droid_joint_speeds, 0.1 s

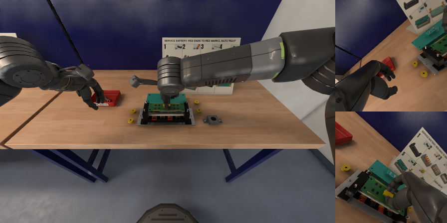R joints 129 15 -111 102 75 -70 90, 535 6 84, 4 -1 -100, 100 0 4, 11, tips 15 33 124, 23 59 125, 6 59 126, -10 43 56, -22 42 50. L joints 101 64 -66 120 72 -89 52, 489 272 128, 0 0 -100, -100 0 0, 21, tips 15 -29 125, 24 -64 125, 6 -65 125, -10 -41 66, -22 -39 59. Torso joints 179. Base. Head 0 36. Camera 165 2 412, 70 0 -71, 0 -100 0

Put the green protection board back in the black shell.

[-0.03, -0.03, -0.02, 0.00, -0.04, -0.02, 0.06, 1.00, 0.000, 0.000, 0.000, 0.000, 0.000, 0.000, 0.000, 0.000, 0.000, 0.000, 0.000, 0.000, 0.000, 0.000, 0.000, 0.00, 0.00, 0.00, 0.00, 0.00, 0.00, 0.00, 0.78, 0.000, 0.000, 0.000, 0.000, 0.000, 0.000, 0.000, 0.000, 0.000, 0.000, 0.000, 0.000, 0.000, 0.000, 0.000, 0.000, 0.000, 0.000, 0.00, 0.00, 0.00]
